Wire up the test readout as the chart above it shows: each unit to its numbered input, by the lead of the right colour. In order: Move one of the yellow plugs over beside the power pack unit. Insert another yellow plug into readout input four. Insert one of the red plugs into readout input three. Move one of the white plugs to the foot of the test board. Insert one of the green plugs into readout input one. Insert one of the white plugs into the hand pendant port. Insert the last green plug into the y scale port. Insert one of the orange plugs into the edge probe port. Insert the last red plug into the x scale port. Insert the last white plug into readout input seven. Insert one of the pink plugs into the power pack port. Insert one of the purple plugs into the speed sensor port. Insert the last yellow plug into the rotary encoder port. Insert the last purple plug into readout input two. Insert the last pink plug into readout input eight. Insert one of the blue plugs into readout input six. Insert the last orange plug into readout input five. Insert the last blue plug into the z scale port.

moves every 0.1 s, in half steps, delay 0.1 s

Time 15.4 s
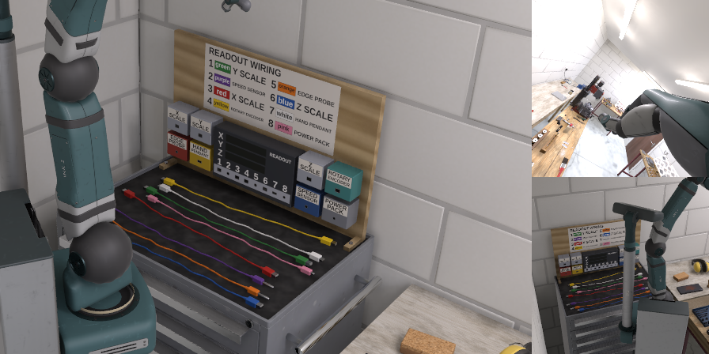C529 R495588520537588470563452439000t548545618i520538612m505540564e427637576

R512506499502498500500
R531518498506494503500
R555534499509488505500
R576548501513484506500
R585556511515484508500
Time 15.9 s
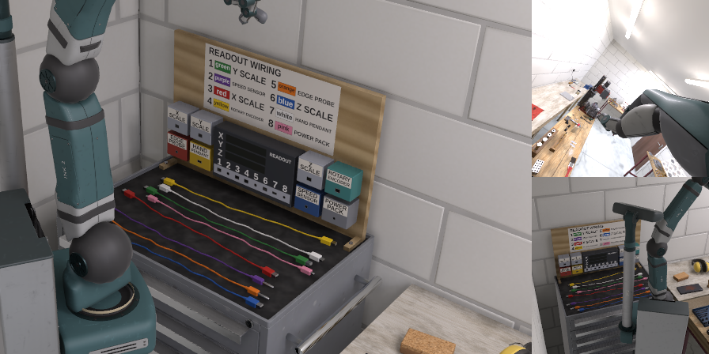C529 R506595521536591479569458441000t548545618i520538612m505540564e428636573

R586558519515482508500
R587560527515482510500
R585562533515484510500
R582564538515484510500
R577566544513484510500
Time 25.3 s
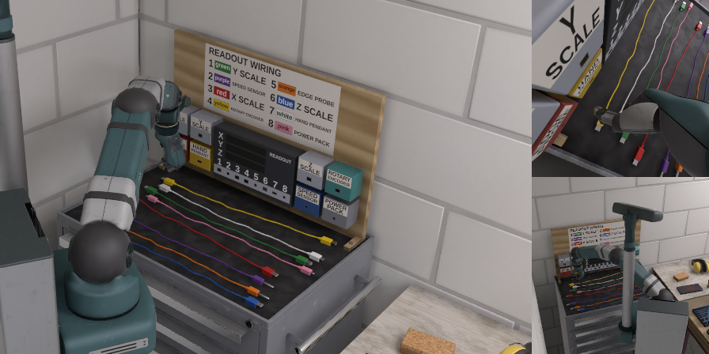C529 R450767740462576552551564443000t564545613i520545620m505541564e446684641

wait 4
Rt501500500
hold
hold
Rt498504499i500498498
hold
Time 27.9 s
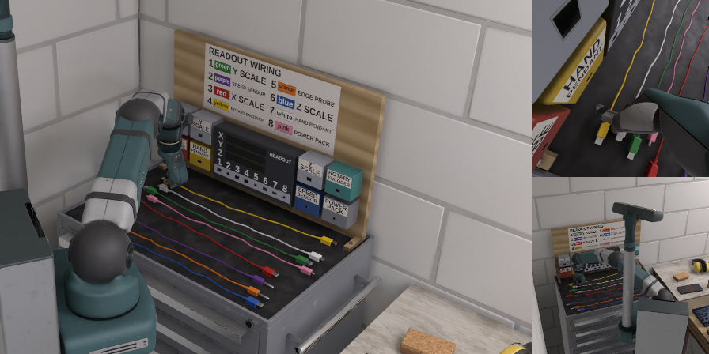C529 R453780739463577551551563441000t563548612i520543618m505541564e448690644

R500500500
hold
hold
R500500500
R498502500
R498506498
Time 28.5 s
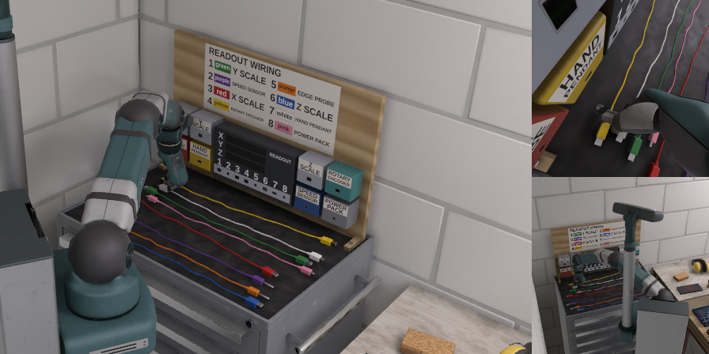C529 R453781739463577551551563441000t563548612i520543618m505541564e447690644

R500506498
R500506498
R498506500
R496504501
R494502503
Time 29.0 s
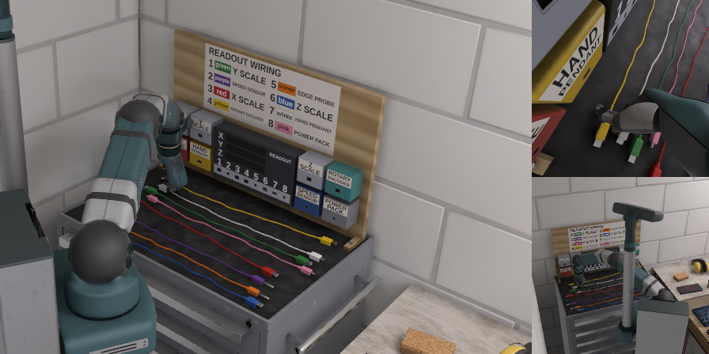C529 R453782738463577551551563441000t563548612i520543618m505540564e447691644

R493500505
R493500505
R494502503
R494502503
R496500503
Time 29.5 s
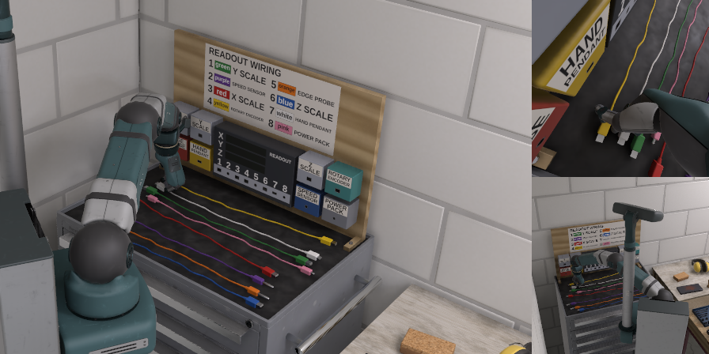C529 R451783740463577551551563441000t563548612i520543618m505540564e446692645

R498500504
Rm500499501
hold
hold
hold
R502502500m501501500
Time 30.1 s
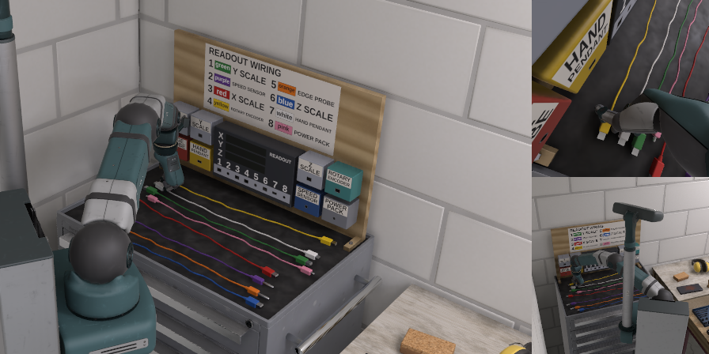C529 R451783740463577551551563441000t563548612i520543618m505539564e446693645

hold
Ri501501501m500502499
hold
hold
Rt480495509i500502502m499500501
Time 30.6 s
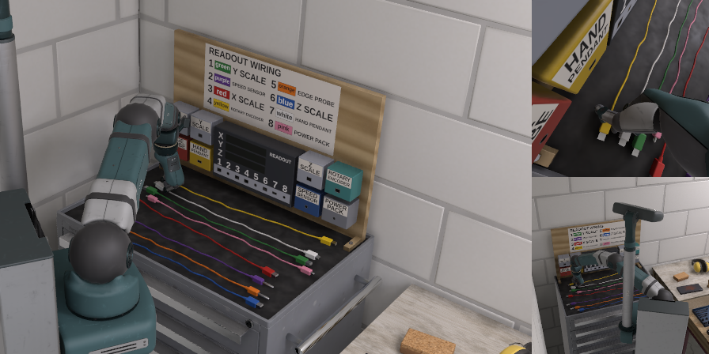C529 R451783740463577551551563441000t563548612i521543618m506541563e446693645

Rm499499501
Rt481496507i499502501m499498502
Rt482498504i499502500
Rt486495504i499502499m500499501
Rt494492502i500501498m501501499
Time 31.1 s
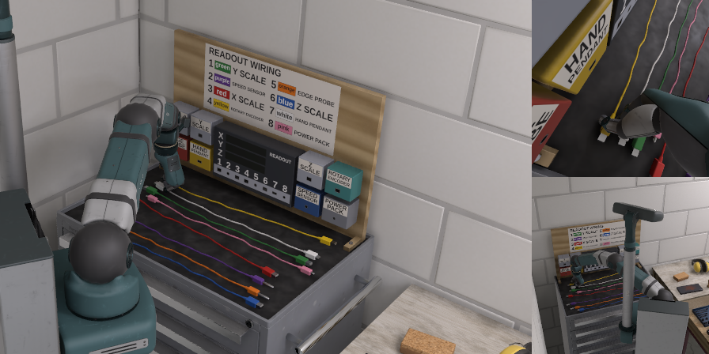C529 R451782740463577551551563441000t544542620i520544618m505539565e446693645

Rt501492501
Rt501499499i501498498
Rt501510497i501498500
R500502500
hold
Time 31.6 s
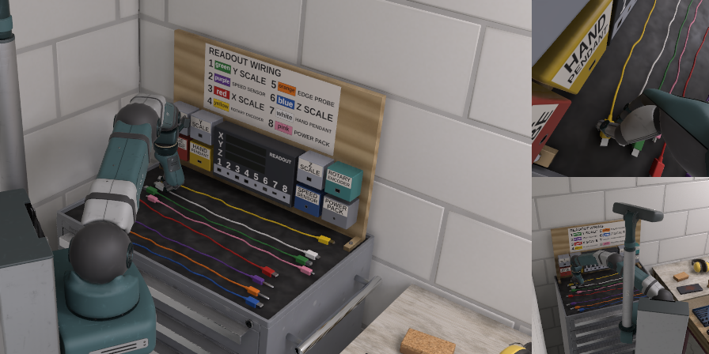C529 R451783740463577551551563441000t545538620i521543616m505540564e446693645

Rt501505498i499501501
Rt502503498i499502502
Rt502503499i499502503m500500501
Rt502501499i499502503
Rt498505499i500502502
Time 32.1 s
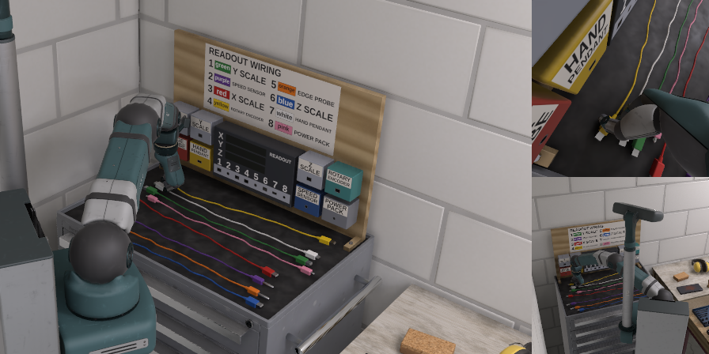C529 R451783740463577551551563441000t548544618i520543619m505540564e446693645

Rt496505499i501502500
Rt495505500
Ri502504500
Ri502503500
Ri501502499
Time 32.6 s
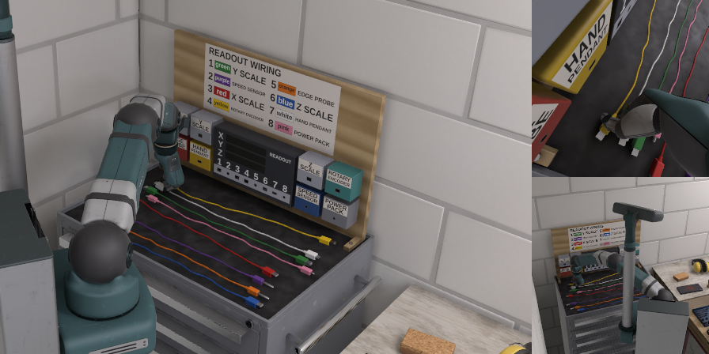C529 R451782740463577551551563441000t547546618i521545618m505540564e446693645

Ri500501499
Rt496504499i499499499m500500499
R500500500t497503499i499498501
R498494500t499503499i499496500
R498486500
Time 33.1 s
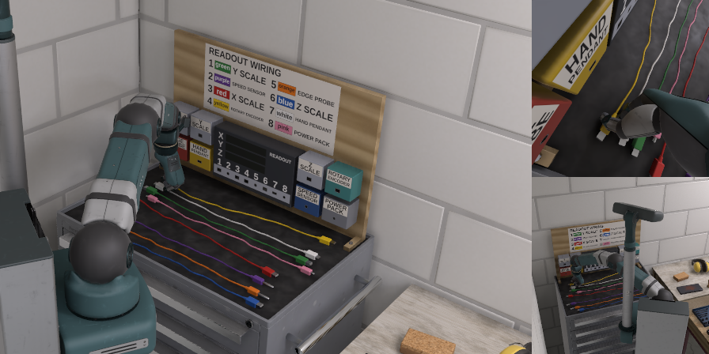C529 R451782740463577551551563441000t547548617i520543618m505540564e446692645

R500478498t504503498i500500499
R500474498t506502497i501502500
R500474498t507502497i501503501
R499474496t503501499
R497476490498498500500t498500501i500500501
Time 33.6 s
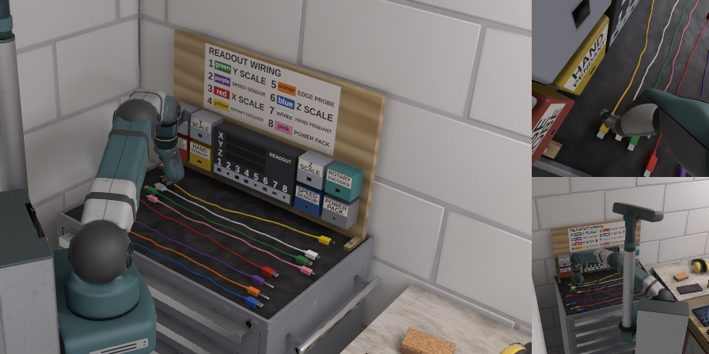C529 R451776740463577551551563441000t554550614i520544618m505540563e446688643

R496478487496498500500t496500501i500499500
R496480485496498500500t496500501
R494484481496498500500
R494484481496496500500
R494486483494496501500
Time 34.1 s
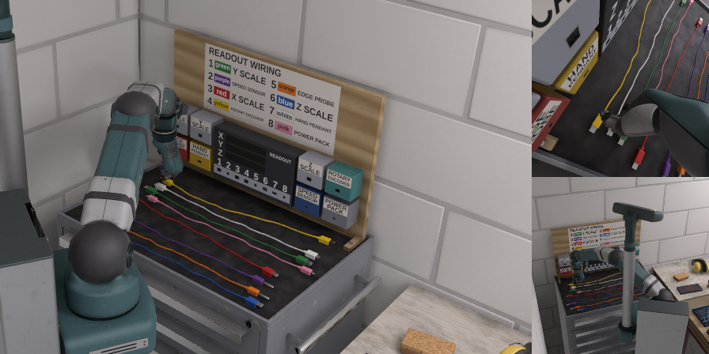C529 R449771736461579548552562441000t550550615i521544618m505540563e446683641

R496490485
R497494492
hold
hold
hold
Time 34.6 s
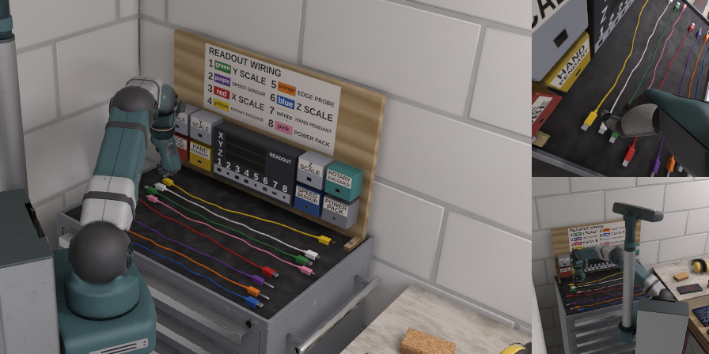C529 R449769733461580546552560440000t550550615i521544618m505540563e445681640

Rt490494505
hold
hold
Rt497498502
hold
Rt500499501
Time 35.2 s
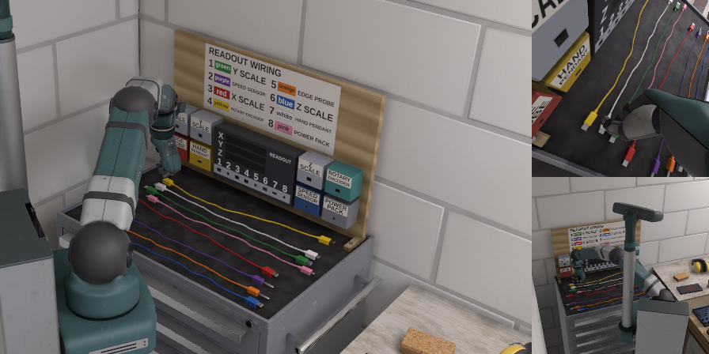C529 R449769733461580546552560440000t540544621i521544618m505540563e445681640

hold
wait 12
Rt506498500i500502502
hold
Rt506498499i500501501
Rt505499499
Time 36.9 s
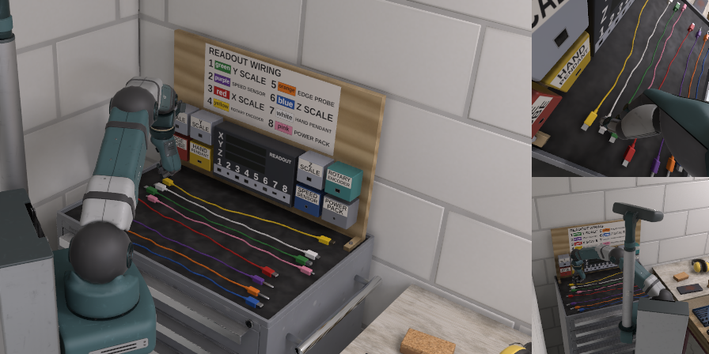C529 R449769733461580546552560440000t545542621i521545620m505540563e445681640

Rt505500498
Rt505500498
Rt505500498
Rt505500498
Rt505500498
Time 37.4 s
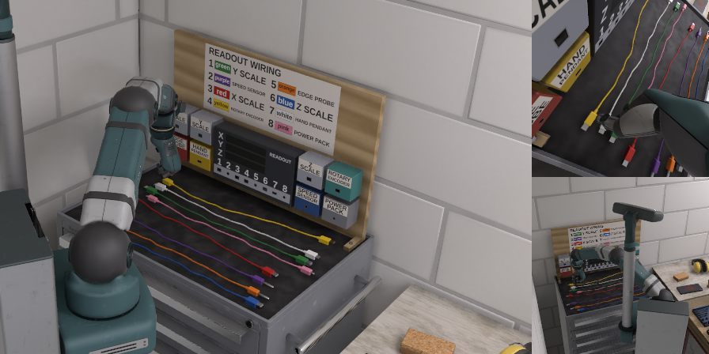C529 R449769733461580546552560440000t553541619i521545620m505540563e445681640

Rt505500498
Rt505500498
Rt505501498
R502500500t504501498
R501502506t503501499
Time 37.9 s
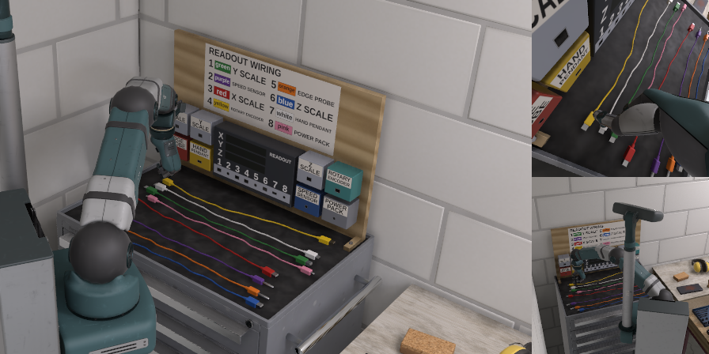C529 R449769733461580546552560440000t560542615i521545620m505540563e445681640

R502504512502500500500
R503510521
R505514525504500500500
R503520525506500499500
R503522521
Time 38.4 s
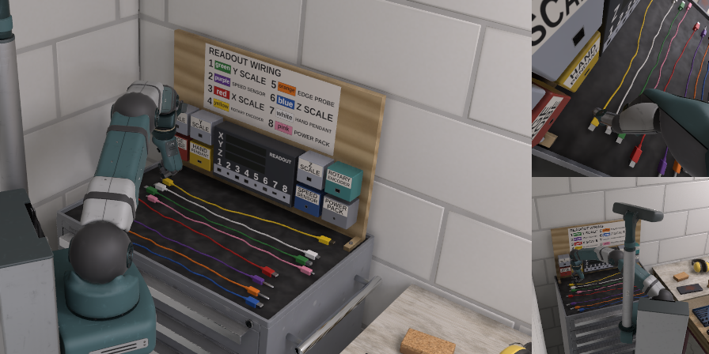C529 R450772739461578548552562442000t563543615i521545620m505540563e446688643

R502526512
R501530506502500500500
R502524502
R500518500
R500508500
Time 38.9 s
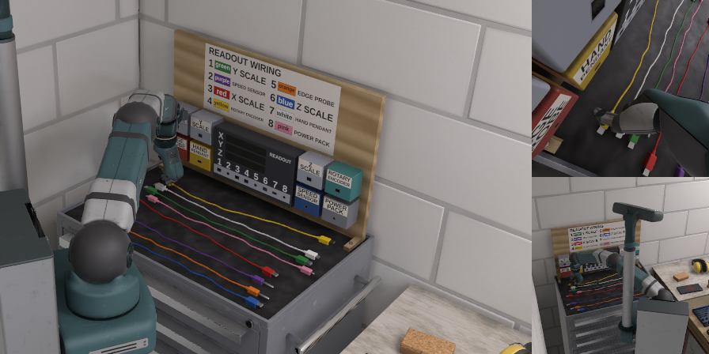C529 R450779741461578549553563442000t563543615i521545620m505540563e446693645

R500502500
hold
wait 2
R500502498
hold
R500504498
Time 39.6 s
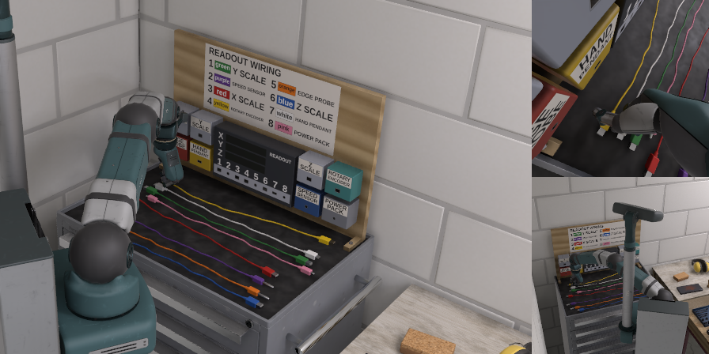C529 R450780741461578549553563442000t563543615i521545620m505540563e446693645

R498506498
R498508500
R500508500
hold
R500504500
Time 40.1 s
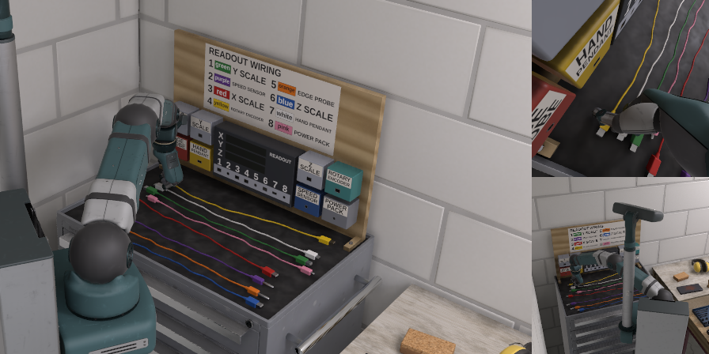C529 R450781740461578549553563442000t563543615i521545620m505540563e446693645

R500502500
hold
hold
Rt480498507
hold
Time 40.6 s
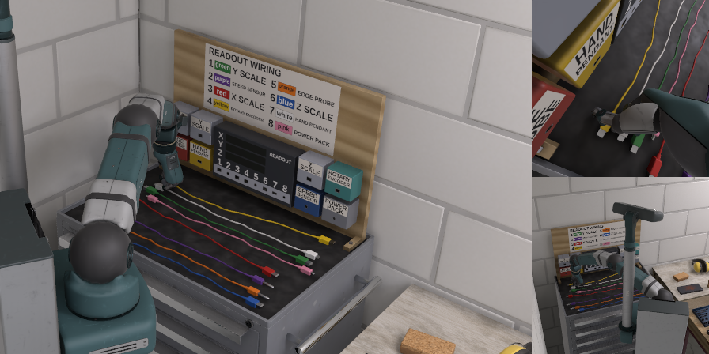C529 R450782741461578549553563442000t552541619i521545620m505540563e446694645

Rt480499506
Rt484502502
Rt486499502
Rt488496502
Rt489499501
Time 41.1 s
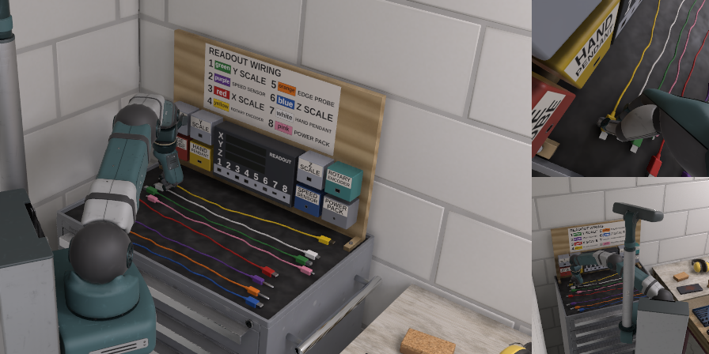C529 R450782741461578549553563443000t544535622i521546620m505540563e446693645

Rt492505500i500498499
Rt495510498i499496498
hold
hold
hold
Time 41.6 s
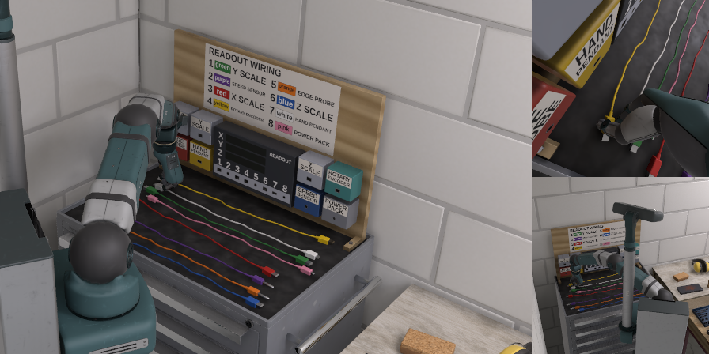C529 R450782741461578549553563443000t544537621i519546620m505540563e446693645

hold
hold
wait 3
Rt501509499i501499499
Ri501498499
hold
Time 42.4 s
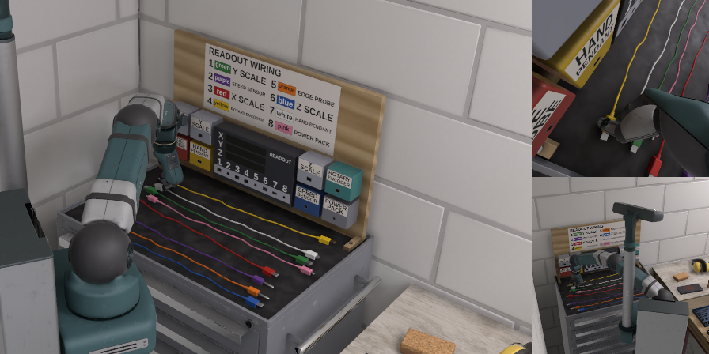C529 R450782741461578549553563442000t548541620i520545619m505540563e446694645

Rt500506499i501498499m500500501
Rt501506498
Rt501507498
Ri499499500
hold
